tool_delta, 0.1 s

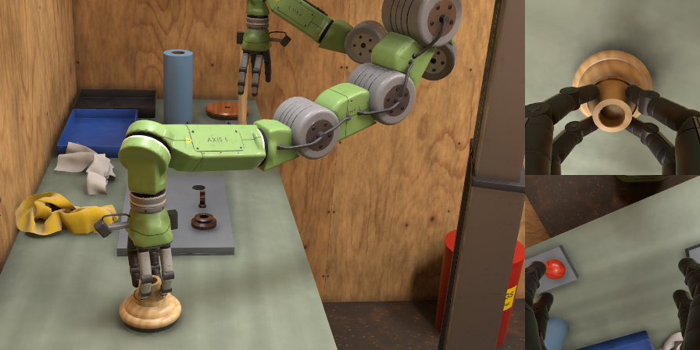R 3 518 1904, 0 100 0, -24 0 -97, 126, tips 18 -74 147, 18 74 147, -18 74 147, -18 -74 147. L -166 668 1108, 0 100 0, -39 0 92, 24, tips 19 19 146, 18 -21 146, -18 -21 146, -18 20 146. Base. Camera 735, 2 38 93, 100 -4 0

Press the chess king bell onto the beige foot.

R500500500500500500500 L500500498500500500484t499494498i500509497m500509497r500492497 B500500500
